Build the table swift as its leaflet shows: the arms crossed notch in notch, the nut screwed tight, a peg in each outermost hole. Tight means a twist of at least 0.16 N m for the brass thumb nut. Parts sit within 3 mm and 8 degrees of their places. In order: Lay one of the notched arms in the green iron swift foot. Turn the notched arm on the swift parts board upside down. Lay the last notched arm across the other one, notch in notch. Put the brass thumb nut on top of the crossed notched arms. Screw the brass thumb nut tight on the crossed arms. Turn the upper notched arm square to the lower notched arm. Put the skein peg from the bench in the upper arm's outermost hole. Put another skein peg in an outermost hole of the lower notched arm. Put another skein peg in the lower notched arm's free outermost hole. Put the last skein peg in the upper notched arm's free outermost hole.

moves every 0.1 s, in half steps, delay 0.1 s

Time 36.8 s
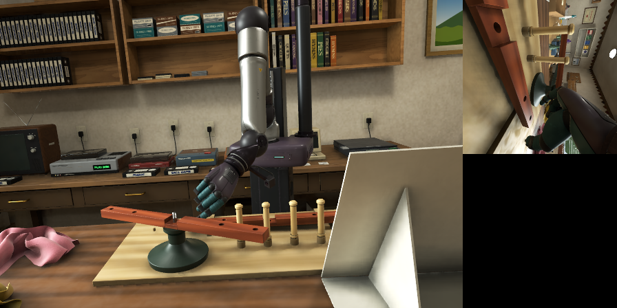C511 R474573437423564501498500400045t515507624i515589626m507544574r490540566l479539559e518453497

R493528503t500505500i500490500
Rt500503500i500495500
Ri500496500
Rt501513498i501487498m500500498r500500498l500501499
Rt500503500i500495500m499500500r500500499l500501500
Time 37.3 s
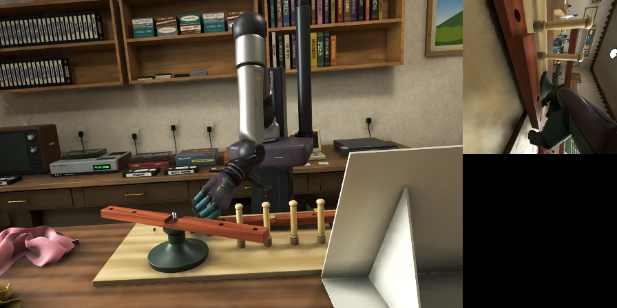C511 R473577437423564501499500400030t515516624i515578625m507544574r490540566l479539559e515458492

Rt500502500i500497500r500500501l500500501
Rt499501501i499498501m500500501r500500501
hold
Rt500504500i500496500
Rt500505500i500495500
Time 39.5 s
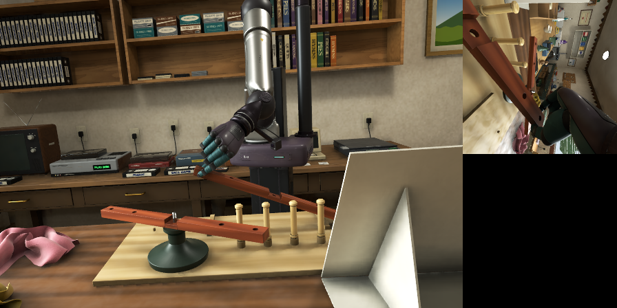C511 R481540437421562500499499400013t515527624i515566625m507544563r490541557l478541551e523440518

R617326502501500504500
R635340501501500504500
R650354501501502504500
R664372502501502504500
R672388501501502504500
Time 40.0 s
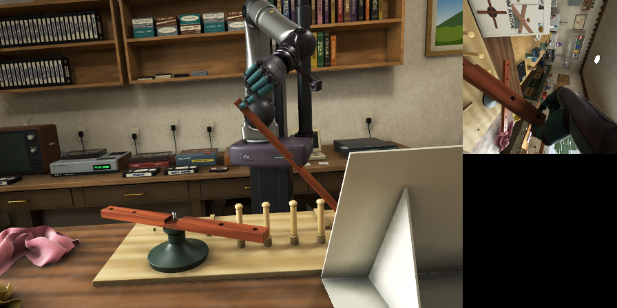C511 R510504436420559500499499400014t515527624i515566625m507545562r490542556l478542551e526434541

R672410501501500504500
R666430500501500504500
R650452501501502504500
R632466501
R603480502
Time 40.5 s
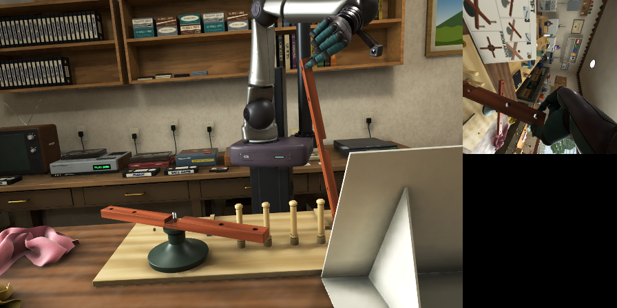C511 R546487436418557501499500400012t515528624i515564625m507545562r490542556l478542551e532436533

R573488501500500502500
R522482503
R475472506
R422468508
R379474511
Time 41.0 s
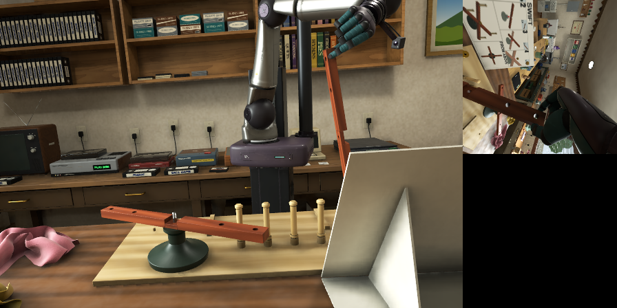C511 R555483436417556501499500400011t515529623i515564625m507545562r490542556l478542551e537438527

R338482515
R307488516
R284494518
R274498521
R276500521
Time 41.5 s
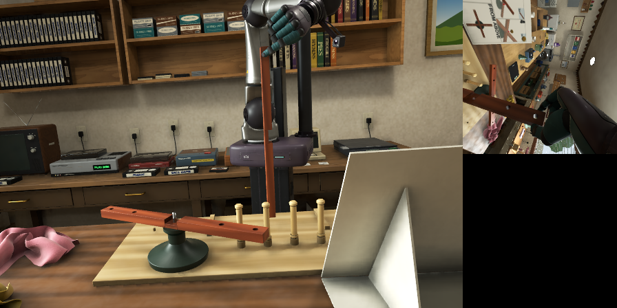C511 R516480438417556501498500400013t515527624i515565625m507545562r490542556l478542551e525434545

R286504521
R309508518t501517496i503482495r500501500
R336512514
R379520511
R422524508
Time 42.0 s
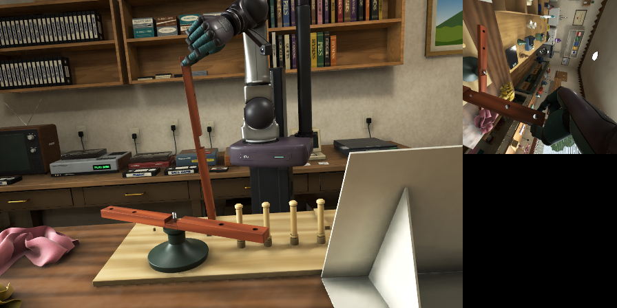C511 R473482442417556501498500400014t515526624i515565626m507545562r490543556l478542551e524434556

R479518505
R530506503
R583500501
R626502500500500498500
R662514499501500496500
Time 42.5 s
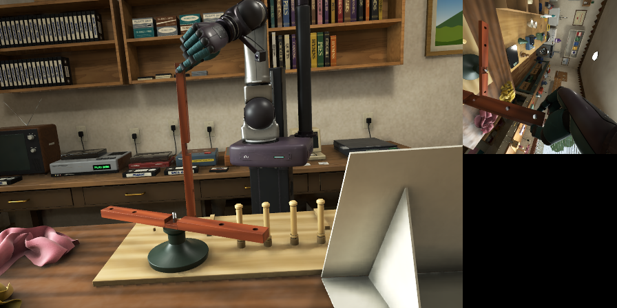C511 R475485442417556501499500400014t515526624i515565626m507545562r490543556l478542551e524434556

R686528499
R703554498501502496500
R707578498499502496500
R703606498499502494500
R690630500501500494500
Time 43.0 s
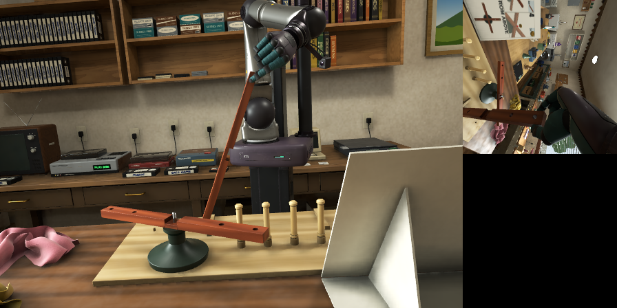C511 R518495441419559501498499400014t514527624i515565626m507545562r490543556l478542551e524434548

R672652499501500494500e571532370
R658668501501500494500
R635682501501500494500
R613692504501500494500
R585694503
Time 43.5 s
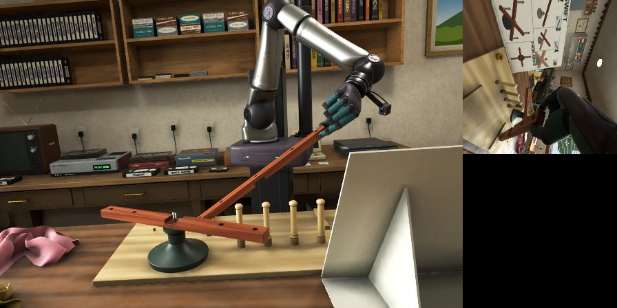C511 R554531441421561501498500400014t514526624i515565626m507545562r490543556l478542551e540441520

R562690504499500494500
R538672504
R520648503e559586432
R508610503501500496500
R502576502
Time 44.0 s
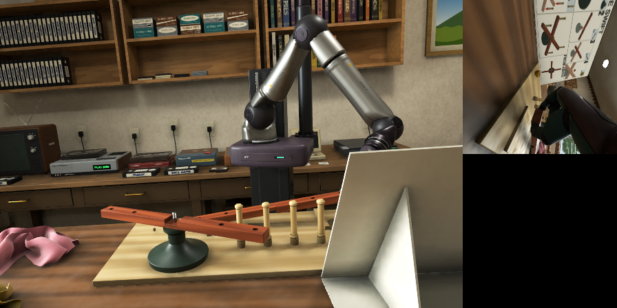C511 R566569441423563501498500400014t514526624i515565626m507545562r490543556l478542551e559461499

R500540502
hold
hold
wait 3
Rt503518495
R500496502
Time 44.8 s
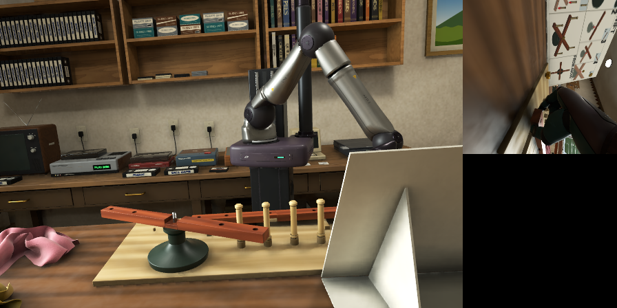C511 R566577441423564502498500400014t514526624i515565626m507545562r490543556l478542551e563467494

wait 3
Rt501514497i502487496
Rt500505499i500496499
Rt500499500i500501500
Rt500497500i500503500
Rt500495500i500504500
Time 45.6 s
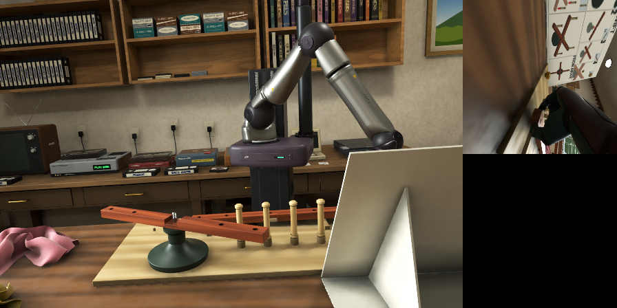C511 R566577441423564502498500400017t515524625i515567626m507545562r490543556l478542551e563467495

Rt500487499i500515499m500499505r500499502l501498502
Rt500491500i500512500m500498507r500498506l500499503
Ri500507500m500499508r500499504l501498506
Rm499500506
Rm499500505r500500502l500500502
